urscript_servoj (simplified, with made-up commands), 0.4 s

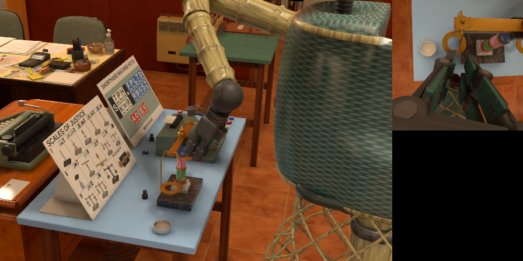R joints 105 7 66 140 -114 -85 143, 419 83 255, 44 -6 -90, -13 -99 0, 15. Torso joints 803. Base. Camera -141 1404 997, 35 -83 -42, -92 -40 3
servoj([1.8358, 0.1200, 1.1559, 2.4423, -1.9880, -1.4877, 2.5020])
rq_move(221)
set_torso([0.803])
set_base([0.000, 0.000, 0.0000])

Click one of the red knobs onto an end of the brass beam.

servoj([1.8591, 0.1728, 1.2047, 2.3005, -1.8261, -1.5312, 2.5592])
rq_move(238)
set_base([0.000, 0.000, -0.0002])
